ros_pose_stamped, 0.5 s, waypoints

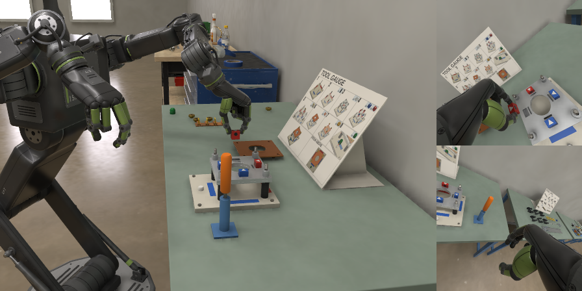R 427 -334 246, 0 0 -100, 100 -8 0, 41, tips 15 19 124, 24 75 125, 6 75 126, -10 40 66, -21 39 60. L 575 24 166, 1 0 -100, -87 -50 0, 10, tips 15 -29 124, 15 -62 126, 6 -45 63, -10 -43 56, -22 -42 51. Base. Camera 882 -917 517, -33 87 -37, 93 36 2
right_pose: {position: {x: 0.4268, y: -0.3341, z: 0.2456}, orientation: {x: 0.736, y: 0.676, z: 0.001, w: 0.001}}
right_gripper: {position: 0.0408}
right_thumb: {thumb_x: 0.0148, thumb_y: 0.0188, thumb_z: 0.1244}
right_index: {index_x: 0.0239, index_y: 0.0747, index_z: 0.1253}
right_middle: {middle_x: 0.0064, middle_y: 0.0745, middle_z: 0.1256}
right_ring: {ring_x: -0.0098, ring_y: 0.0404, ring_z: 0.0658}
right_little: {little_x: -0.0211, little_y: 0.0386, little_z: 0.0596}
left_pose: {position: {x: 0.5748, y: 0.0242, z: 0.1662}, orientation: {x: -0.866, y: 0.501, z: -0.003, w: 0.001}}
left_gripper: {position: 0.0096}
left_thumb: {thumb_x: 0.0152, thumb_y: -0.0290, thumb_z: 0.1244}
left_index: {index_x: 0.0154, index_y: -0.0623, index_z: 0.1256}
left_middle: {middle_x: 0.0063, middle_y: -0.0448, middle_z: 0.0630}
left_ring: {ring_x: -0.0100, ring_y: -0.0433, ring_z: 0.0556}
left_little: {little_x: -0.0219, little_y: -0.0420, little_z: 0.0508}
base: {forward: 0.0000, left: 0.0000, turn_left: 0.000}

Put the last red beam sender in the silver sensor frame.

right_pose: {position: {x: 0.4295, y: -0.3313, z: 0.2454}, orientation: {x: 0.736, y: 0.677, z: -0.001, w: 0.001}}
right_gripper: {position: 0.0411}
right_thumb: {thumb_x: 0.0148, thumb_y: 0.0189, thumb_z: 0.1244}
right_index: {index_x: 0.0238, index_y: 0.0750, index_z: 0.1253}
right_middle: {middle_x: 0.0059, middle_y: 0.0753, middle_z: 0.1257}
right_ring: {ring_x: -0.0099, ring_y: 0.0404, ring_z: 0.0657}
right_little: {little_x: -0.0208, little_y: 0.0386, little_z: 0.0595}
left_pose: {position: {x: 0.5775, y: 0.0268, z: 0.1645}, orientation: {x: -0.866, y: 0.501, z: -0.001, w: -0.001}}
left_gripper: {position: 0.0000}
left_thumb: {thumb_x: 0.0162, thumb_y: -0.0397, thumb_z: 0.1217}
left_index: {index_x: 0.0173, index_y: -0.0513, index_z: 0.1225}
left_middle: {middle_x: 0.0063, middle_y: -0.0443, middle_z: 0.0632}
left_ring: {ring_x: -0.0103, ring_y: -0.0428, ring_z: 0.0557}
left_little: {little_x: -0.0212, little_y: -0.0411, little_z: 0.0515}
base: {forward: 0.0019, left: 0.0014, turn_left: -0.002}
